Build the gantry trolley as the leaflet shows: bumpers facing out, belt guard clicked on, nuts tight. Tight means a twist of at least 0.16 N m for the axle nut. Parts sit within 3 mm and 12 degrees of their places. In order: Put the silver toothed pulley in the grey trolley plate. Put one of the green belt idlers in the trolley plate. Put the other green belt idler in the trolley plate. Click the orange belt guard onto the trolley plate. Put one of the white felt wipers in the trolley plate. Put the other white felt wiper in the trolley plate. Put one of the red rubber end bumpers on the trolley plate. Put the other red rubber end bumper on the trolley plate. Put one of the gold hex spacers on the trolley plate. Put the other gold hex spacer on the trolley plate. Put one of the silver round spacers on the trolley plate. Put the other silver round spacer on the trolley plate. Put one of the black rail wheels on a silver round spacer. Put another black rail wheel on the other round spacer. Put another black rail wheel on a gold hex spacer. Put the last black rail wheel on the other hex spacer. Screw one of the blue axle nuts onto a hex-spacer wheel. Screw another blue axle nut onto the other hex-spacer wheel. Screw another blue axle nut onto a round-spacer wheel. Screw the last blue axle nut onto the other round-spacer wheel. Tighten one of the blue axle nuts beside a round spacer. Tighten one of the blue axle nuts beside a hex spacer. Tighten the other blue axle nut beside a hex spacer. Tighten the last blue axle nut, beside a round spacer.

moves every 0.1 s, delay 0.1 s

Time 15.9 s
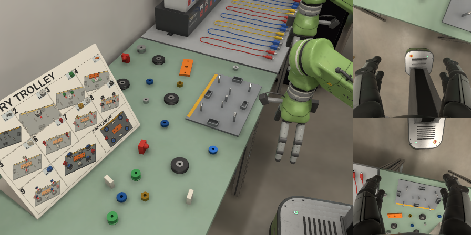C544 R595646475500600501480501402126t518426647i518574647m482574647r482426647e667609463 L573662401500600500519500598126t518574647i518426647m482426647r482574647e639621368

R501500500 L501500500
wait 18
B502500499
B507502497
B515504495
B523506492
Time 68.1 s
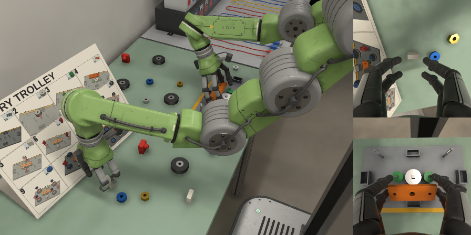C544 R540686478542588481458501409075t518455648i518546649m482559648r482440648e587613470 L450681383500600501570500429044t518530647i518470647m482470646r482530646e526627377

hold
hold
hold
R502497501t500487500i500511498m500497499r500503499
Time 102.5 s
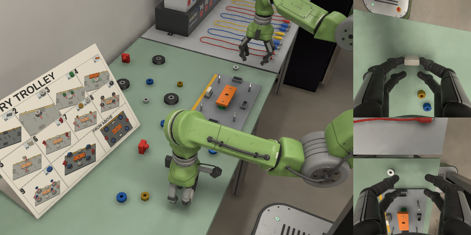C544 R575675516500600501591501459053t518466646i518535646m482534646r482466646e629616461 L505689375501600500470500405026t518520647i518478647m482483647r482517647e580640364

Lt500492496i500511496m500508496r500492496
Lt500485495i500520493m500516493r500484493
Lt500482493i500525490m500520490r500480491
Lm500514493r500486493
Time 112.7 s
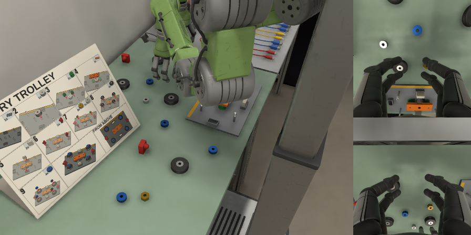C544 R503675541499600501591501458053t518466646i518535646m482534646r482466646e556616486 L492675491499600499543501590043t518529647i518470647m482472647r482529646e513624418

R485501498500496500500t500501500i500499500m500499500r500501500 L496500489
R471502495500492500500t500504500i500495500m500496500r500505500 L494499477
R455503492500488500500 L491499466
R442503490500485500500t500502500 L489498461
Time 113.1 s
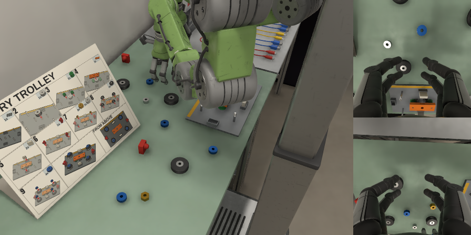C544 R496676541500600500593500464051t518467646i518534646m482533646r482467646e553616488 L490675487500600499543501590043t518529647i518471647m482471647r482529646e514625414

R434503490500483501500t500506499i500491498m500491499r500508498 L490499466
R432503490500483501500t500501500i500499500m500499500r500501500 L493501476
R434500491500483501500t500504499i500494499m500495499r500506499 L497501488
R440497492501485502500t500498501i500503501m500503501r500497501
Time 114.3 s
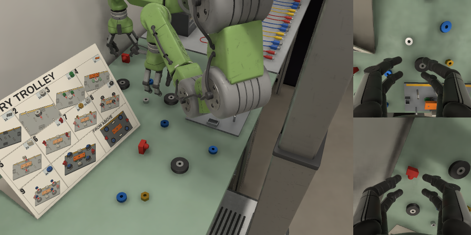C544 R448680534500600499600500504044t518470647i518530647m482530647r482470647e516607501 L486675472500600500543500590043t518529647i518471647m482471647r482529646e516626403

hold
L501499499
hold
hold
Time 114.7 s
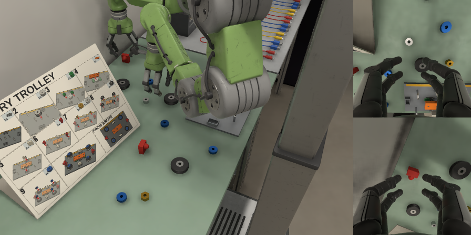C544 R448680534500600499600500504044t518470647i518530647m482530647r482470647e516608501 L485675472500600500543500590043t518529647i518471647m482471647r482529646e516626403

R502499500
R502499500
hold
hold
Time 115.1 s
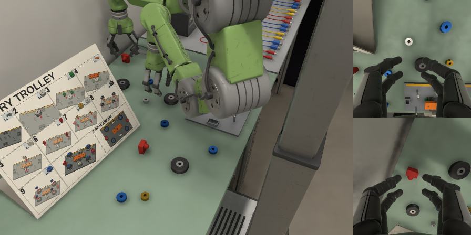C544 R448680534500600499600500504044t518470647i518530647m482530647r482470647e517608501 L485675472500600500543500590043t518529647i518471647m482471647r482529646e516626403

R499502500501510500500
R497505500501520500500
R497508499500524500500
R498511499500522500500
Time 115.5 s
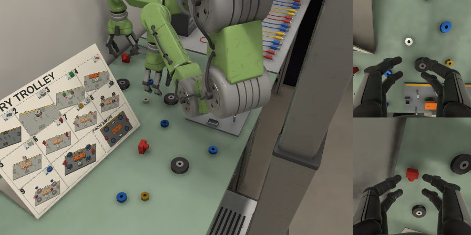C544 R447682534500600500598500480044t518470647i518530647m482530647r482470647e515609501 L486675472500600500543500590043t518529647i518471647m482471647r482529646e516626403

R499512500500514500500
R500511499t500503500i500497500m500497500r500503500
R501509499t500509500i500491500m500492500r500509500
R501506499t500512500i500488500m500488500r500512500
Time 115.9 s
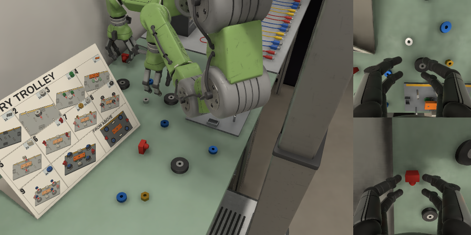C544 R446688534500600500595500468038t518473647i518527647m482527647r482473647e514610501 L485675472500600500543500590043t518529647i518471647m482471647r482529646e516626403

Rt500512500i500488500m500488500r500512500
Rt500502499i500496499m500496499r500504499
Rt500507497i500488495m500491496r500509496
Rt500513494i500479491m500485493r500515493
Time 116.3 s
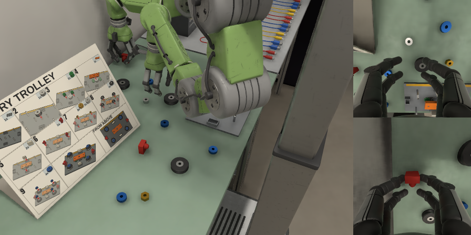C544 R446688534500600500595500468026t518479647i518521647m482517645r482484646e514610501 L486675472500600500543500590043t518529647i518471647m482471647r482529646e516626403

Rt500516493i500478490m500483492r500517492
Rt500518493i500476491m500486494r500514494
Rm500492497
R502497499r500508497
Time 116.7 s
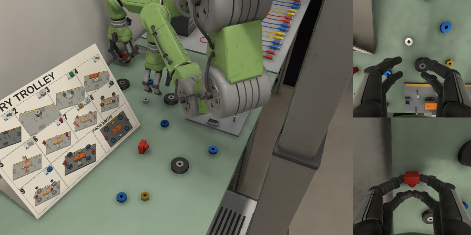C544 R446688534500600500595500468024t518480646i518520646m482506641r482494641e514610501 L485675472500600500543500590043t518529647i518471647m482471647r482529646e516626403

R505490498
R509481497
R513471494
R515465492
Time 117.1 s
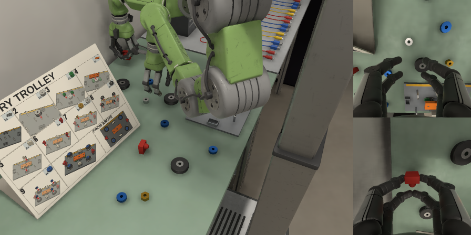C544 R449681533499600500595501468024t518480646i518521646m482506641r482494642e519611499 L485675472500600500543500590043t518529647i518471647m482471647r482529646e516626403

R513469492
R509479494
R504489497
hold
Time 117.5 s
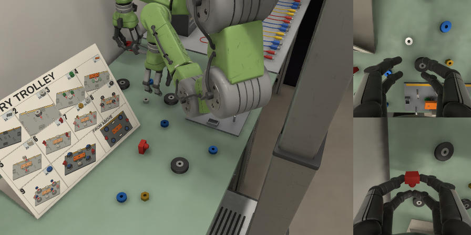C544 R453672531499600500595501468024t518480646i518521646m482506641r482494642e523610497 L486675472500600500543500590043t518529647i518471647m482471647r482529646e516626403

hold
hold
B499500500
B493500500
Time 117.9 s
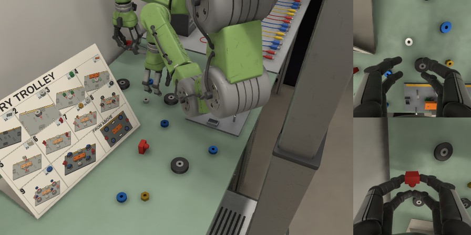C544 R453671531500600500595500468024t518480646i518521646m482506641r482494642e523609497 L485675472500600500543500590043t518529647i518471647m482471647r482529646e516626403

B482500500
B470500500
B458500501
B449500501
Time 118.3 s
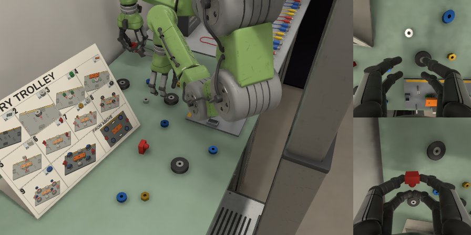C544 R463672526500600500595500468024t518480646i518521646m482506641r482494642e534609492 L495675467500600500543500590043t518529647i518471647m482471647r482529646e527626397

B441500501
B437500500
B436499500
B437499501
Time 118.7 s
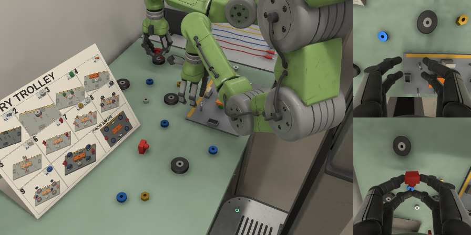C544 R488671514500600500595500469024t518480646i518521646m482506641r482494642e557609480 L521675455500600500543500590043t518529647i518471647m482471647r482529646e551626386

B441500501
B447500500
B455500500
B465500501
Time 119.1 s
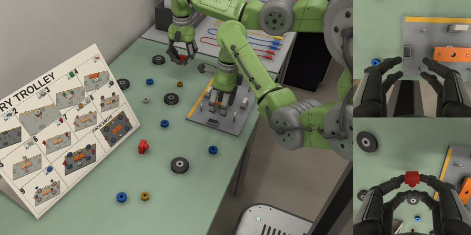C544 R509671504500600500595500469024t518480646i518521646m482506641r482494642e578609470 L542675445499600500543500590043t518529647i518471647m482471647r482529646e572626376

B478500501
B491500500
hold
hold
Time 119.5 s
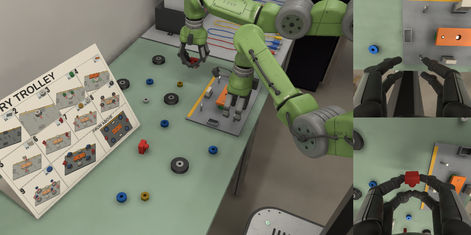C544 R514671501500600500595500469024t518480646i518521646m482506641r482494642e583609468 L547675442499600500543500590043t518529647i518471647m482471647r482529646e577626373

hold
hold
hold
hold
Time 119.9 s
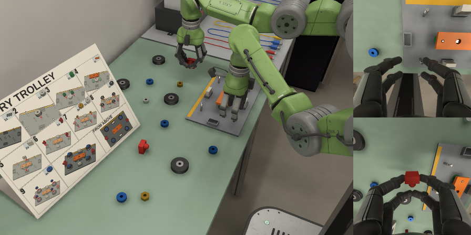C544 R513672501500600500595500469024t518480646i518521646m482506641r482494642e583609468 L546675442500600500543500590043t518529647i518471647m482471647r482529646e577626373

hold
hold
hold
R507500500500504500500 L490501496500496500500
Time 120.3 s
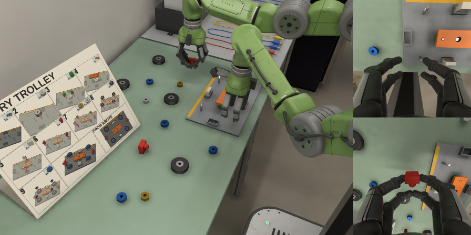C544 R514671501500600500595500469024t518480646i518521646m482506641r482494642e583609468 L546675442500600500543500590043t518529647i518471647m482471647r482529646e577626373

R517500501500510500500 L481501491500490500500
R522500501500520500500 L476500489500481500500
R522500501500529500500 L473500489500473501500
R520501502500538500500 L471501489500464501500
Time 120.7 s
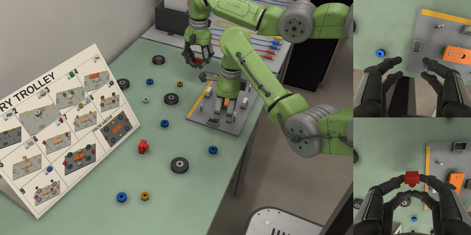C544 R521672502499600500583500444024t518480646i518521646m482506641r482494642e590613466 L536676438500600500517500599043t518529647i518471647m482471647r482529646e574627373

R519503502500545500500 L470501490500457500500
R519503502500548499500 L470502491500453500500
R520502502500548499500 L470502491500453501500
R520501502500548500500 L470502490499453501500
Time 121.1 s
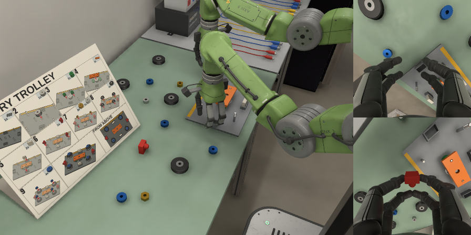C544 R529673503499600500527500404024t518480646i518521646m482506641r482494642e596618464 L522677435500600500451500587043t518529647i518471647m482471647r482529646e569629375

R520501502500548500500 L471502489499453501500
R520501501500548499500 L471502490500453501500
R519500502500548499500 L470502491500453501500
R519501503500548500500 L470501490500453500500
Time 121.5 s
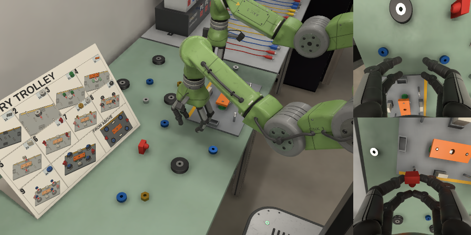C544 R537673505500600501456501410024t518480646i518521646m482506641r482494642e602623463 L509678431501600499406501534043t518529647i518471647m482471647r482529646e563629378

R519502503500548500500 L470500489500453500500
R520502502499548499500 L470501489500453501500
R521502502499548499500 L470502490500453501500
R521504501500549500500 L471501490500453501500
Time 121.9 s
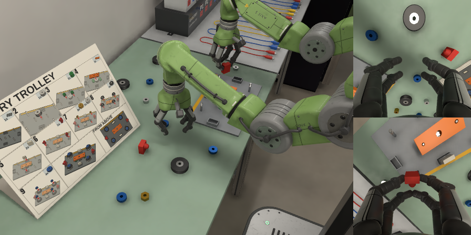C544 R545674507500600500411500454024t518480646i518521646m482506641r482494642e606626461 L497679427501600500404501473043t518529647i518471647m482471647r482529646e557629379

R519504501500548500500e511505495 L471500490500453501500
R520504502500544499500 L471497491500455501500
R520503503500538499500 L471494491500458500500
R518504503500528500500 L470494491500466500500
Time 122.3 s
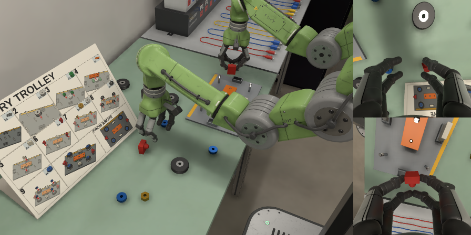C544 R555676508501600500404501527024t518480646i518521646m482506641r482494642e613629458 L483678423501600500449501414043t518529647i518471647m482471647r482529646e546627382

R517505502500519500500 L470497490500475501500
R514506501500510499500 L474498491500485501500
R511504500 L479499493500494501500
R506504500 L488502496500498501500
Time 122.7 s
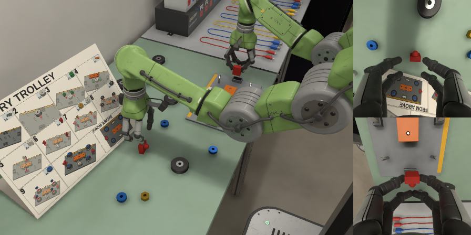C544 R561679509501600500410501544024t518480646i518521646m482506641r482494642e616631456 L471678420501600500472500404043t518529647i518471647m482471647r482529646e538622383

R502506500500500500500 L497505499
R501506500 L501505499
R501504499 L502503499
hold
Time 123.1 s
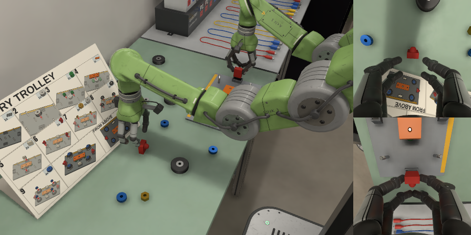C544 R561681509501600499410501544024t518480646i518521646m482506641r482494642e616632456 L470680420500600500473500404043t518529647i518471647m482471647r482529646e537622383

hold
hold
R501500500t500516494i500475489
R501502500
R501504500
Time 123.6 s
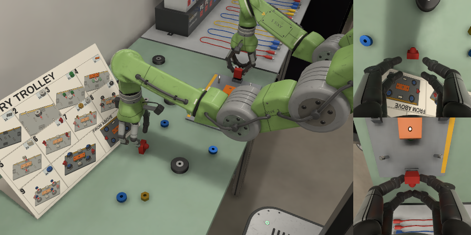C544 R561682509501600500410501544024t518480646i518520646m482506641r482494642e616632456 L470680420500600500473500404043t518529647i518471647m482471647r482529646e538623382

R501504500
R501503500
R501503499
R501504499
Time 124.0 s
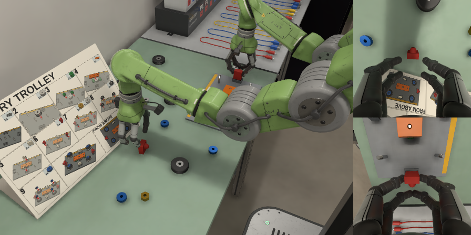C544 R561684509501600500410501544024t518480646i518520646m482506641r482494642e616633456 L470680420500600500473500404043t518529647i518471647m482471647r482529646e538623382

R501505499
R501506499i500477491
R500506499 L500500500
R500503499
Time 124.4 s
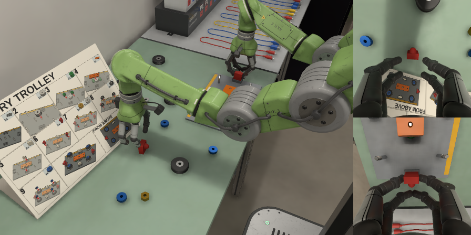C544 R562686509501600499410501544024t518479647i518519646m482506641r482494642e617633456 L470680420500600500473500404043t518529647i518471647m482471647r482529646e538622383

hold
R501499499501500501500
hold
hold
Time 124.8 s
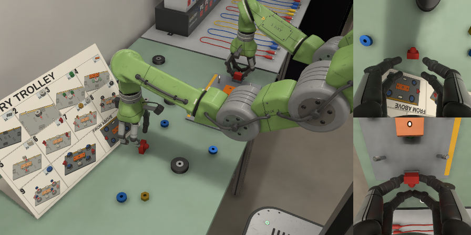C544 R561686509500600500410500544024t518479647i518519646m482506641r482494642e617634455 L470680420500600500473500404043t518529647i518471647m482471647r482529646e538622383

R500500500500499500500t500509497i500488496m500496498r500504498 L501506499
Rt500499500i500499500m500499500r500501500 L501513498
R501500500500499500500i500501500m500501500r500499500 L501516498
Rt500499500i500502500m500502500r500498500 L501514500t500497500i500503500m500503500r500497500
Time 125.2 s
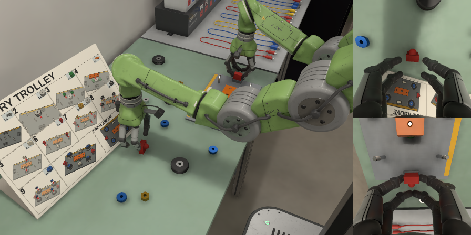C544 R561686509500600500409500542027t518478647i518521646m482507642r482493642e617634456 L470685419501600500473500404043t518529647i518471647m482471647r482529646e538623382

Rt500498500i500502500m500502500r500498500 L501511499t500491500i500509500m500508500r500492500
Rt500497500i500502500m500503500r500497500 L501506499t500488500i500512500m500512500r500488500
Rt500492500i500508500m500514503r500485503 L501502499t500489500i500512500m500512500r500488500
R501497499t500495500m500517504r500483504 L501500499t500496498i500506498m500506498r500495498
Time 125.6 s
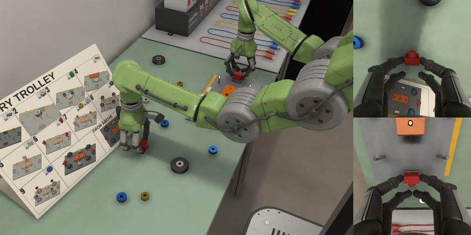C544 R561687509501600500409500542034t518474647i518524646m482512642r482489643e617634456 L470688419500600500473500404026t518520648i518478647m482482647r482518647e538624382

R501486499i500504501m500515504r500484504 Lt500491495i500514494m500510495r500490495
R497476499t500503500i500498500m500507502r500493502 Lt500485493i500522490m500516492r500484492
R478475497500497500500 Lt500484494i500522491m500515493r500485493
R456479495500493500500 Lt500483494i500523491m500511496r500489496
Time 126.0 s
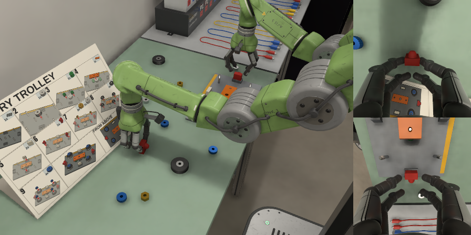C544 R558679509500600500409500541038t518473647i518527646m482525646r482474646e614631457 L470688419500600500473500404025t518520646i518479646m482494641r482506641e538624382

R440487493500488500500i500499500m500501500
R433494493500484500500 L501498500
R431498493500482500500 L505491502
R432499494500482501500 L513483506500503500500
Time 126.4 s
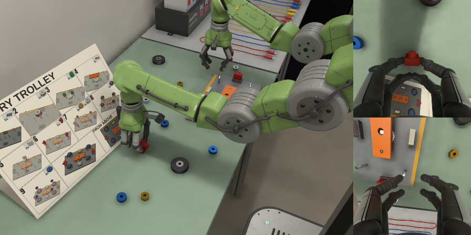C544 R530676506502600500402502520036t518474647i518526646m482526646r482475646e594625466 L471687420500600500473500404024t518520646i518479646m482494642r482506642e539624382

R436503494500483502500 L529482513500512500500
R443507494500485502500r500499500 L544485520500523500500
R461509496500491502500 L554490526500534499500
R480507498500496502500 L558495528500542499500
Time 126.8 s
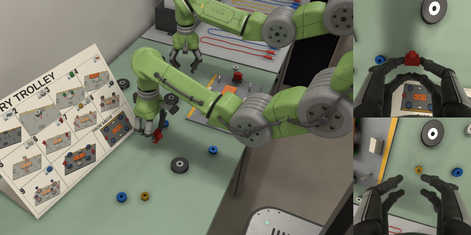C544 R505679504502600500400502500036t518474647i518526646m482526646r482474646e575616471 L487681428500600500444500417024t518520646i518479646m482494642r482506642e550628382

R493504499 L560499527499546499500
L559500525499547499500
L557497525500547499500
L555495525500547499500
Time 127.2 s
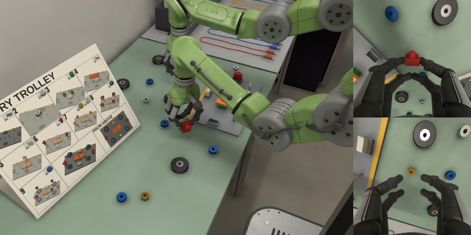C544 R503680504501600500400501498036t518474647i518526646m482526646r482474646e573615471 L512680439500600500404499472024t518519646i518479646m482494642r482506642e562631382

L551497523500546499500
L544499520500544499500
L534500516500534499500
R501500500 L524500511501523499500
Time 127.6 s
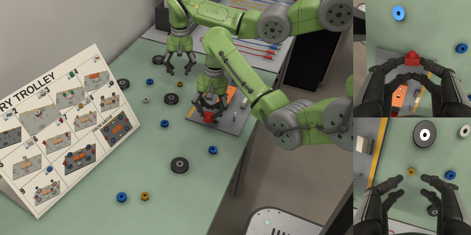C544 R503680504501600500400501499036t518474647i518526646m482526646r482474646e573615471 L531679448499600499405500533024t518519646i518479646m482494642r482506642e569631383

R501503499 L513503505501512499500
R501505499 L503504501
R501505499 L500504500
R501503499 L501504499
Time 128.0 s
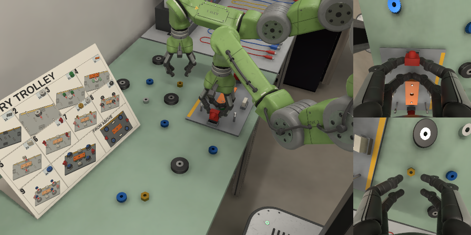C544 R503682504501600500400501499036t518474647i518526646m482526646r482474646e573615471 L534681450500600500410500543024t518519646i518479646m482494642r482506642e570631383

L501502499
hold
R501499499
hold
hold
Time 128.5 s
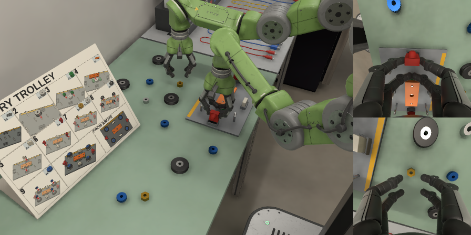C544 R503682504501600500400501499036t518474647i518526646m482526646r482474646e573615471 L534682450500600500409500542024t518519646i518479646m482494642r482506642e570632383

L499499499500499500500
L498500499
L498501499500499500500
L500502500
L501503500
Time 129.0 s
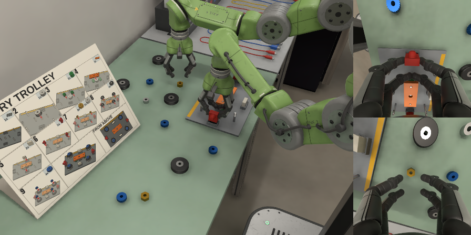C544 R503682504501600500400501499036t518474647i518526646m482526646r482474646e573615471 L533682450500600500409500541024t518519646i518479646m482494642r482506642e570632383

L501503500
L501503499
L501504499
L500504499
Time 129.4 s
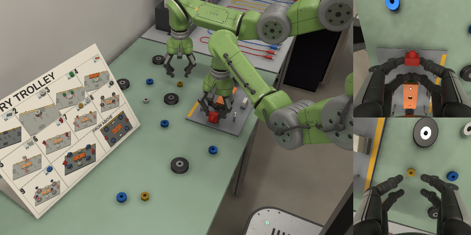C544 R503682504501600500400501499036t518474647i518526646m482526646r482474646e573615471 L533684450500600500409501541024t518519646i518479646m482494642r482506642e570632383

L500503499
L500504498
L501504498
L501502499
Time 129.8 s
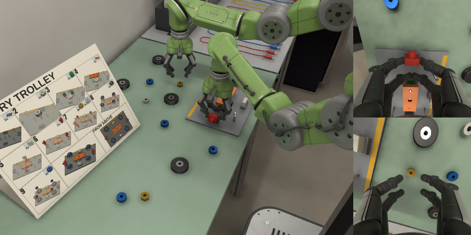C544 R503682504501600500400501499036t518474647i518526646m482526646r482474646e573615471 L533686450500600500409501541024t518519646i518479646m482494642r482506642e570632383

hold
hold
R502502500500502500500 L500499499500499500500t500487496i500518494m500506498r500494498
R503505500500504500500 Lt500496498i500506498m500502499r500498499
